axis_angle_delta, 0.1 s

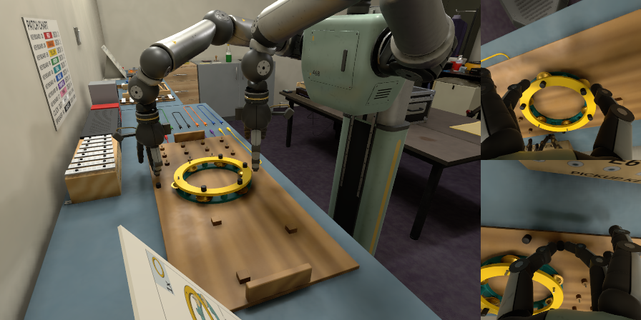R 676 -85 860, 0 -3 -100, 9 -100 3, 9, tips 0 -15 145, 23 80 144, 0 12 146, -23 80 144. L 429 76 922, -2 -3 -100, 47 88 -3, 100, tips 0 60 145, 23 -103 129, 0 -58 147, -23 -102 129. Base. Camera 769 685 1239, -39 -81 -43, -90 44 0

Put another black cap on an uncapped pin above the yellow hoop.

right position: 0.0 0.0 1.2; rotation: 0.81 0.49 -0.34 0.1; gripper: 0.0; thumb: 0.0 0.5 -0.2; index: 0.0 0.0 0.0; middle: 0.0 -0.8 -0.3; ring: 0.0 0.0 0.0
left position: 0.0 0.0 0.0; gripper: 10.1; thumb: 0.0 0.0 0.0; index: 0.0 0.0 0.1; middle: 0.0 0.0 0.0; ring: 0.0 0.0 0.0
base: 0.0 0.0 0.0
